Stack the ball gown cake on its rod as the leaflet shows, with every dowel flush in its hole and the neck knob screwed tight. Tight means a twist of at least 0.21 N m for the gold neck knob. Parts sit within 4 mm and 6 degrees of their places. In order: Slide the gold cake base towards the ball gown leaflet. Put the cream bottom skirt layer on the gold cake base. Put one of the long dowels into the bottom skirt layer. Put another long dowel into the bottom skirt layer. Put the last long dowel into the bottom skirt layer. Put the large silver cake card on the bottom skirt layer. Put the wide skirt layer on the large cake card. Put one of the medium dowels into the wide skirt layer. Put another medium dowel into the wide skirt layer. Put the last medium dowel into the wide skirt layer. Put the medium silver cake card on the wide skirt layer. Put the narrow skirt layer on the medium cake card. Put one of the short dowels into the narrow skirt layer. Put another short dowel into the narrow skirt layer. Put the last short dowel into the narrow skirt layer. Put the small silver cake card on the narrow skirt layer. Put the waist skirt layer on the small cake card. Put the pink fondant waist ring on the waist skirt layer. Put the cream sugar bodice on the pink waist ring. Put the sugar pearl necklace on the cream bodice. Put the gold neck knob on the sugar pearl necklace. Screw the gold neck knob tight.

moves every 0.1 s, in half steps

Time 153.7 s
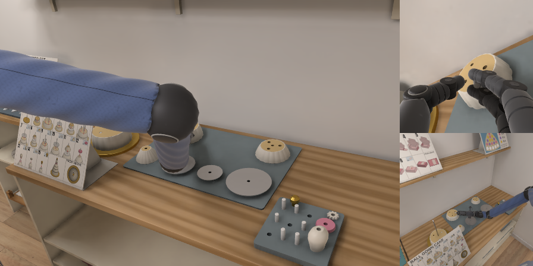C529 R465675575501523597570570483004t500486676i515512678m485512678e475578414

R494510503
R497510500
R499510499
R499510499i500501500
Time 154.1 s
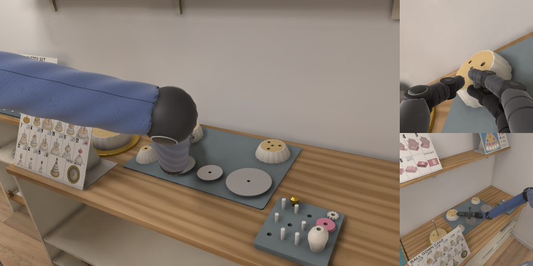C529 R465677576501523597570570483004t500486676i515512678m485512678e474580416

R497508500m500501500
R496504501
hold
hold
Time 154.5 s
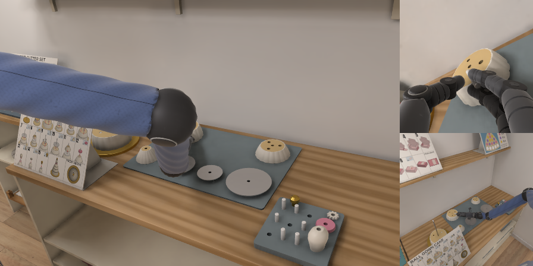C529 R465679576501523597570570483004t500486676i515512678m485513678e474581416

hold
Ri500502500
hold
R497498503
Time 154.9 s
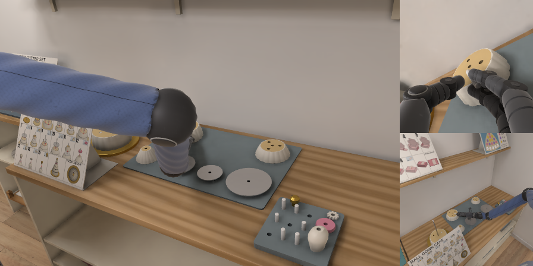C529 R465679576501523597570570483005t500486676i515512677m485513678e474581416

hold
Ri500501501
Rm500500501
hold
